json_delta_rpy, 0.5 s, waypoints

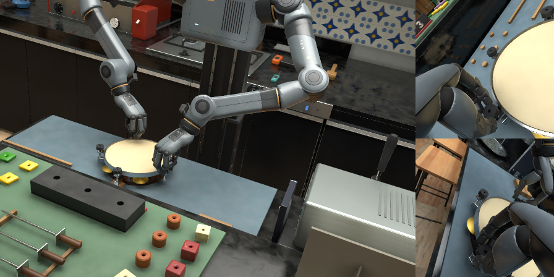R 364 -179 76, -2 1 -100, 42 91 0, 18, tips 17 29 123, 25 62 125, 6 64 125, -13 41 66. L 521 3 77, 1 0 -100, -84 55 0, 17, tips 17 -28 123, 25 -63 124, 6 -59 124, -13 -40 66. Base. Camera 1590 373 815, -85 -20 -48, -30 94 14

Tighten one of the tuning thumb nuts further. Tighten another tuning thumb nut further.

{"right": {"position": {"x": 0.7, "y": 2.4, "z": 0.7}, "rotation": {"roll": -0.2, "pitch": -0.1, "yaw": -12.2}, "grip": 0.00, "thumb": {"thumb_x": 4.2, "thumb_y": 31.2, "thumb_z": -12.2}, "index": {"index_x": -1.1, "index_y": -13.9, "index_z": -5.4}, "middle": {"middle_x": 0.0, "middle_y": -15.7, "middle_z": -7.2}, "ring": {"ring_x": 0.0, "ring_y": -0.2, "ring_z": -4.9}}, "left": {"position": {"x": 0.0, "y": -0.2, "z": -0.1}, "rotation": {"roll": 0.3, "pitch": 0.4, "yaw": -12.2}, "grip": 0.00, "thumb": {"thumb_x": 3.4, "thumb_y": -29.6, "thumb_z": -11.2}, "index": {"index_x": -1.1, "index_y": 18.0, "index_z": -6.2}, "middle": {"middle_x": 0.0, "middle_y": 10.4, "middle_z": -5.1}, "ring": {"ring_x": -0.1, "ring_y": 0.0, "ring_z": -5.1}}}
